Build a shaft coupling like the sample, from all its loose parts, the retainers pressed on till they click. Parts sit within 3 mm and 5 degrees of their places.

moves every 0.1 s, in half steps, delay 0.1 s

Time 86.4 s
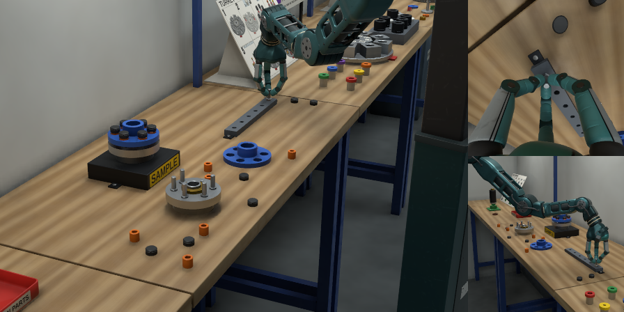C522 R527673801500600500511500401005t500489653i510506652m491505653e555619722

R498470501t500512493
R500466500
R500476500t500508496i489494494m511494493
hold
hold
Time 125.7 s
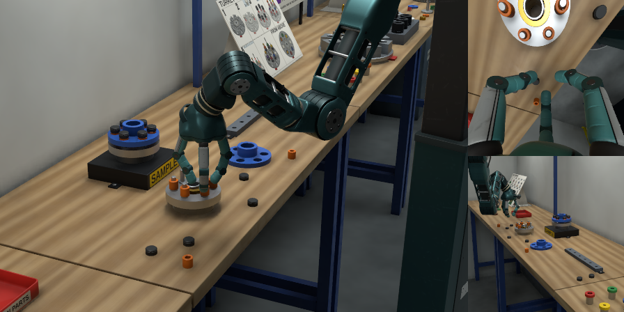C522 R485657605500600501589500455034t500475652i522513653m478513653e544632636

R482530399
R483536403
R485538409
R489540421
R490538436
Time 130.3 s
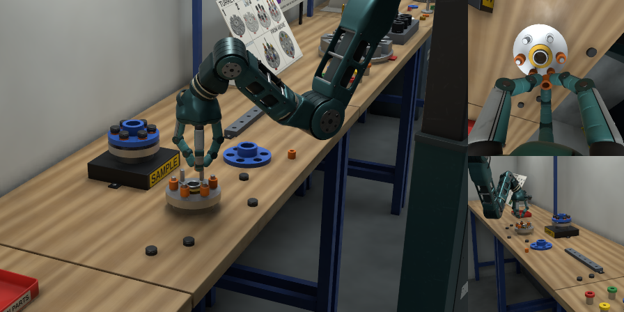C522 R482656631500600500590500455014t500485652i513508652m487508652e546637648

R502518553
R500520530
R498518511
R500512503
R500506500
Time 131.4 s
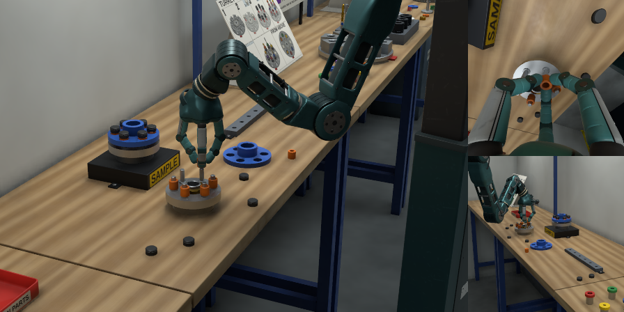C522 R483661643500600500590500455014t500485652i513508652m487508652e550640654

R500510500
R501510502
R500508503
hold
R501502502
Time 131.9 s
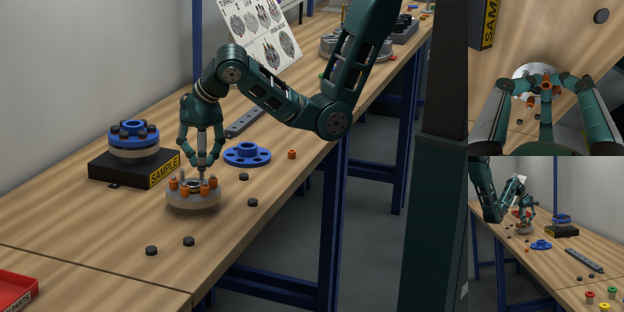C522 R483663644500600500590500455014t500485652i513508652m487508652e551640655

hold
hold
R500510500
R499520498
R500524497
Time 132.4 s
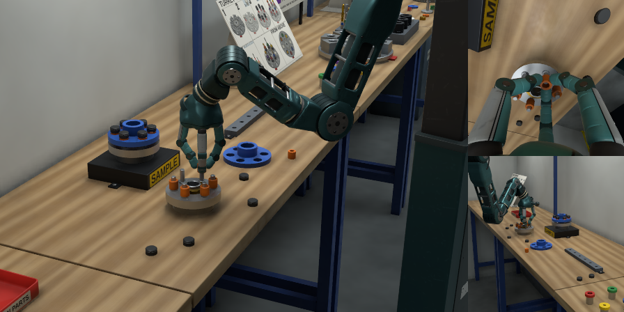C522 R483665644500600500589500455014t500485652i513508652m487508652e552640655

R502520499t500509496i489493494m512493494
R500514500t500503498i496498498m504498498
R498510501t500499500i501500500m499500500
Rt500499500i501501500
Rt500498500i502501500m499501500
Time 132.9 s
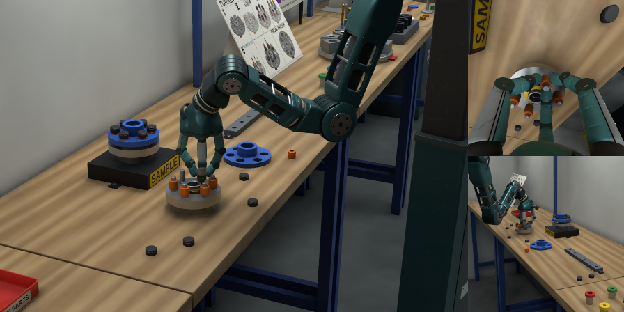C522 R483669644500600500590500455017t500483652i514508652m486508652e554641656

Rt500498500i502501500m498501500
R500498500t500497500i503502500m497502500
R500494500i502501500
R500488500t500498500i502501500
R500478500
R501470504t500497500i503502500m497501500
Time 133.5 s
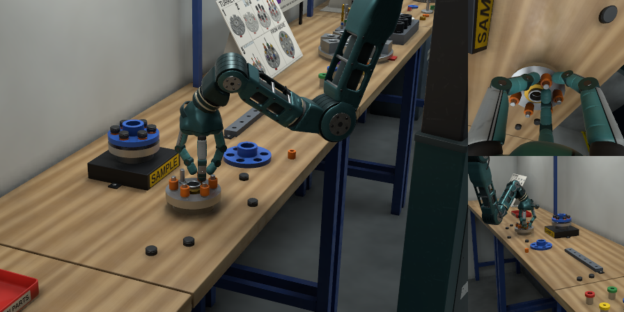C522 R483667644500600500590500455024t500480652i518510652m482510652e553641656

R504462519500502500500t500495500i504502500m496502500
R514460539500506500500
R526468565500510500500
R537480587500512500500
R544492597500514500500
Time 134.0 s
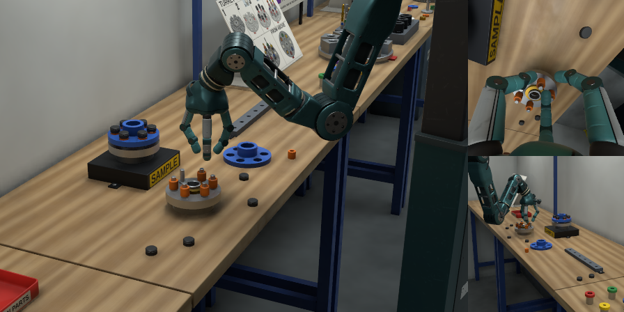C522 R487658654499600500587500451033t500475652i521512652m479512652e552641657

R551500596502514499500
R558508592502514499500
R563514585502512499500
R570518580502512499500
R576520576502514499500
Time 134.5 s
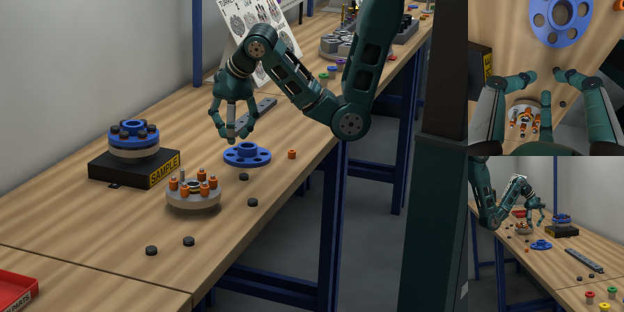C522 R502660678500600500581500441034t500475652i522512652m478512652e565644665

R581522569500514500500
R584524562500514500500
R586528556502514499500
R586530548502512499500
R577530540502512499500
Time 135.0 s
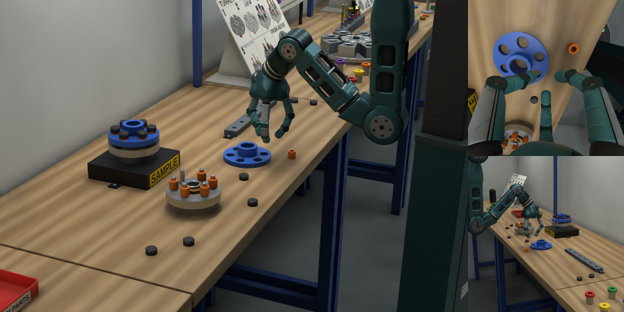C522 R524666695500600499572500431034t500475652i522512652m478513652e585645663

R563530531502514499500
R543528518502512499500
R526524508502508499500
R512514503
R504506502
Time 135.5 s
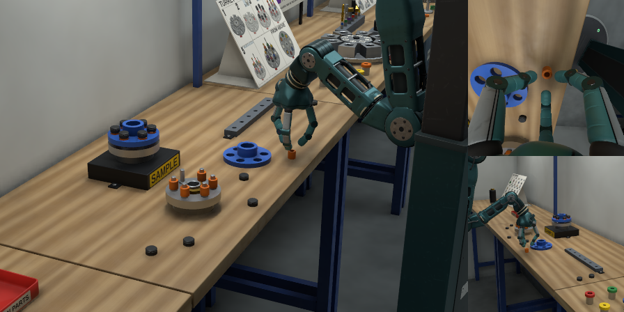C522 R537673701500600500565500424034t500475652i522512652m478513652e596643653

hold
hold
R501510502
R501520502
R501524502
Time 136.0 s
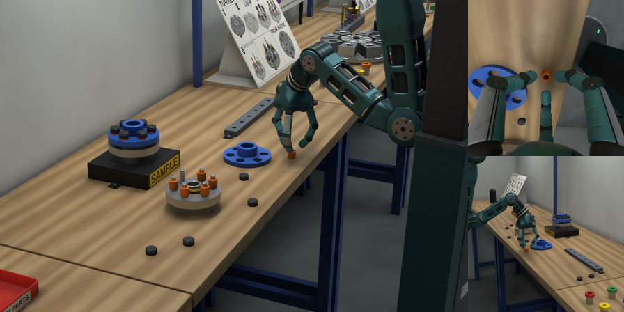C522 R537675701500600500565500424034t500475652i522512652m478513652e597643652

R501520502t500502500i498499500m502499500
R501512502t500504500i496498500m504498500
hold
Rt500504500i496498500m504497500
Rt500504500i496498500m504497500
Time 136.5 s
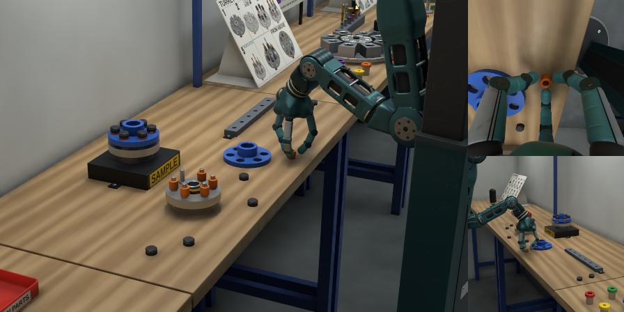C522 R537679701500600500565500424026t500478652i518511652m481511652e598642651

Rt500504500i496498500m504497500
Rt500504500i496498500m505497500
Rt500504500i496498500m505497500
Rt500499500i499500499m501499499
R500496500t500504498i493496496m507496496
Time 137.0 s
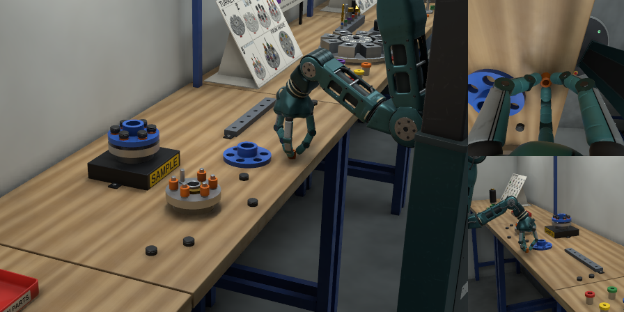C522 R537678701500600500565500424017t500483653i515508653m486508653e598642651

R500492500t500509495i488493492m512493492
R500484500t500513494i484491491m516491491
R500478500
R500468500
R502464499m509495495
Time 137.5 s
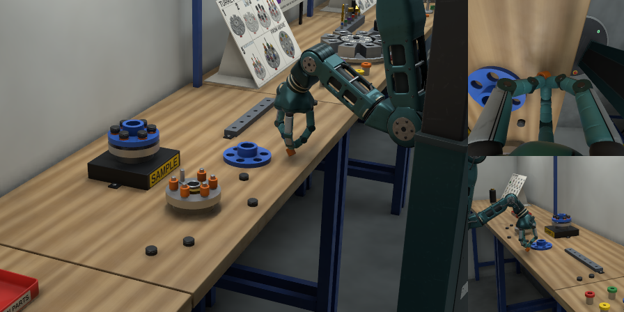C522 R537675701500600500565500424000t500491648i506504648m494503648e598643652

R502476499t500505498i491495495
Rt500497504i503502504m498501504
hold
R500500500t500499503i502501504m499500503
Rt500503501i498499502m503498501
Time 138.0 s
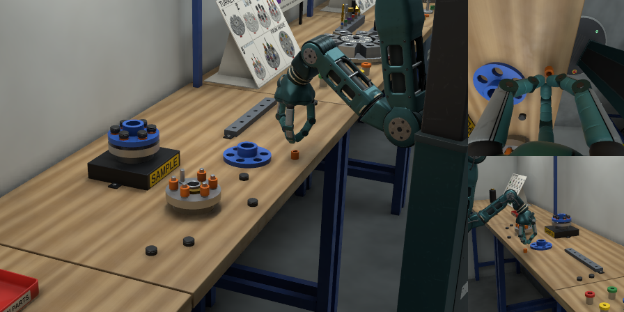C522 R537670701500600500565500424004t500489652i509505651m492504652e596643653

Rt500504500m504498500
Rt500497500i502501500m496502500
R506508498t500490500i508505499m490506499
R512514493t500485500i513507499m486508499
R511512494t500487500i512507500m487507500
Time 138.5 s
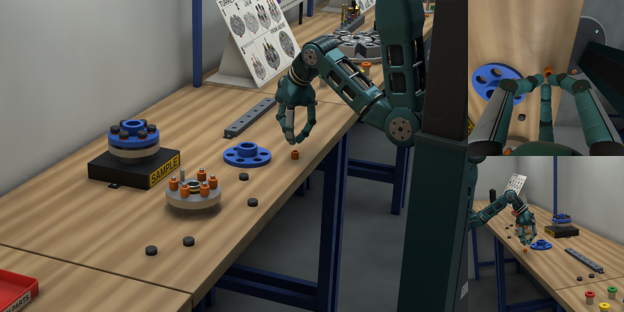C522 R538671701500600500565500424011t500485652i512507652m489507652e596643653

hold
Rt500497500
hold
hold
hold
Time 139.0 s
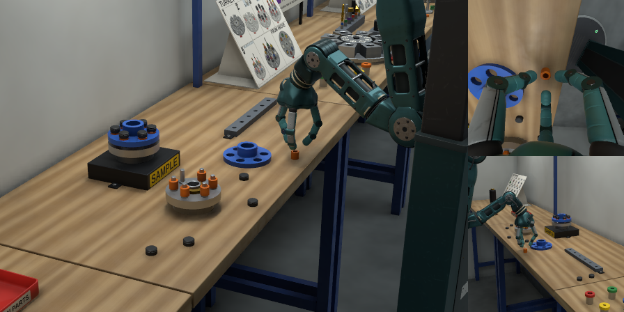C522 R539672701500600500565500424034t500474653i522513653m478513652e598642651

hold
R500502500
hold
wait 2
R500500500500542500500
R500500500500586500500
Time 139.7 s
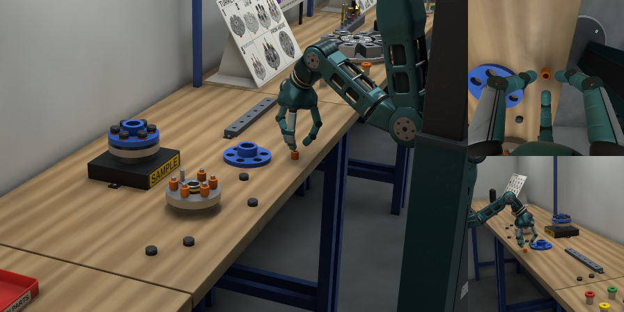C522 R539673700500600500563500422034t500474653i522513653m478513652e598642651

R498500501500606500500
R498500501500600500500
R498500501500564500500
R497500500502524499500
hold
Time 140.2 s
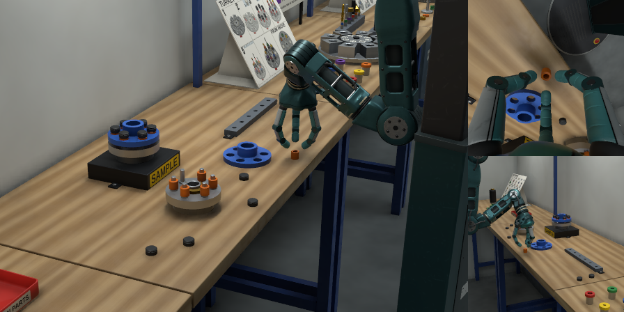C522 R539673701499600500494500400034t500474653i522513653m478513652e593644659

hold
R502512499
R500524500
R500530500
R502528499t500503500i497498500m502499500
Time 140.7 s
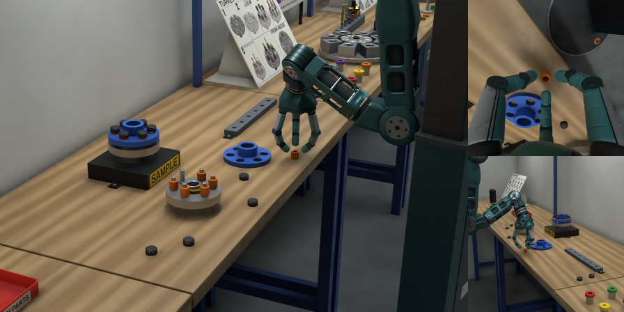C522 R539676701500600500493500400034t500474653i522513653m478513652e593644659

R502520499t500505500i495497500m504497500
R500510500t500505500
Rt500505500i495497500m504497500
Rt500505500i495497500m505497500
Rt500505500i495497500
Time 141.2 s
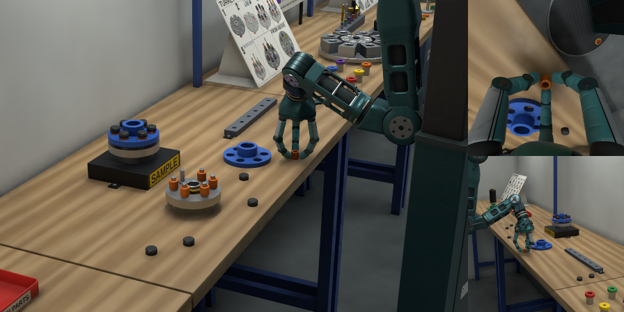C522 R539680700500600500494500400023t500480653i517510653m482510653e595644658

R500500500t500505500i495497500m505497500
Rt500501499i498499499m501499499
Rt500505497i493496496m507496496
R500496500t500510495i487492492m513492493
R498492501t500513493i483490489m517490490
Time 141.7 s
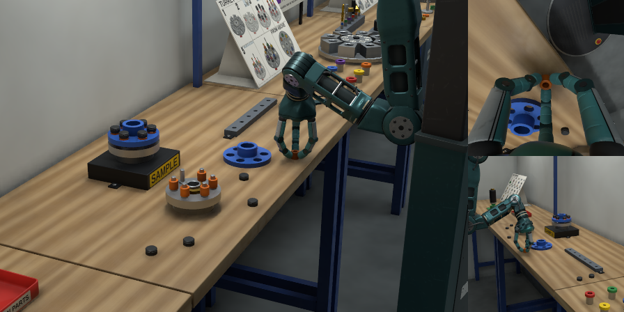C522 R539680700500600500494500400016t500484652i513508653m485508652e595644658

R497486500t500513494i484491490
R499478498
R500468500
R502464499
R502476499
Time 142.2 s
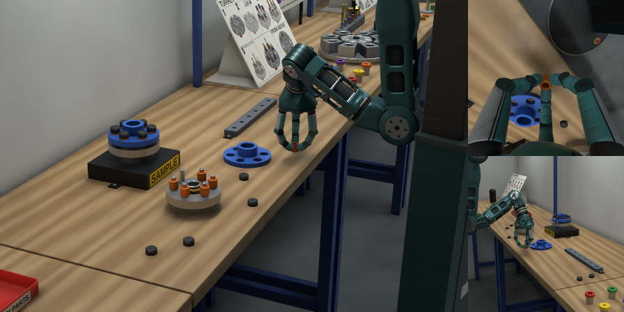C522 R539674700500600500494500400014t500485652i513507652m486508652e593644659

hold
hold
R500500500
R497496500
R482484496500492500500
R464472489500482500500
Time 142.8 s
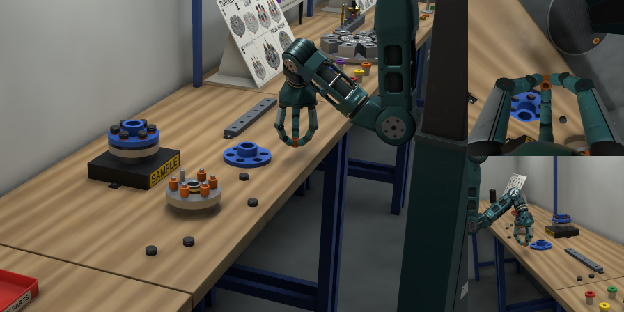C522 R538671700500600500494500400014t500485652i513507652m486508652e591645660

R439468478500474500500
R419468468498470501500
R412472458497466500500
R411476454499466498500
R413480450500466500500
